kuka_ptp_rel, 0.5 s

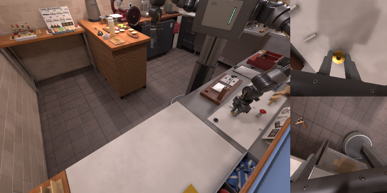R joints 121 51 -124 125 -71 10 -135, 431 -350 1186, 0 0 -100, -91 -42 0, 110. L joints 76 46 -122 90 -48 -10 77, 457 390 893, 0 0 -100, 83 56 0, 27. Torso joints 937. Base. Camera 1257 226 1580, -55 -44 -71, -63 78 0

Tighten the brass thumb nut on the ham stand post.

L: PTP_REL {A1 -1.13, A2 -0.53, A3 0.03, A4 -1.44, A5 0.90, A6 0.11, A7 -0.69}
L: GRIP(0.0)
